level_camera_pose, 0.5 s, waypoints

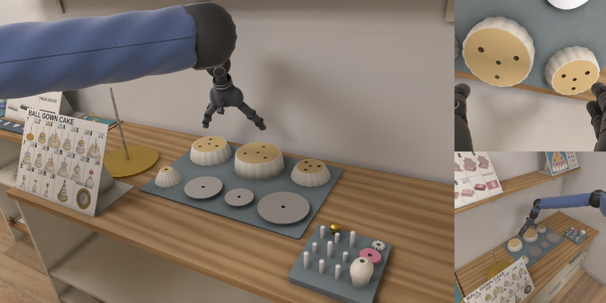R -35 607 1282, 10 93 36, -94 -2 33, 152, tips 0 -101 172, 15 100 173, -15 99 173. Base. Camera 788, -5 49 87, 100 10 0
R491652570510593536406498533152t500500500i500500500m500500500 B500500500

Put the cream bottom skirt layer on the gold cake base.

R511671566513592536409497541152
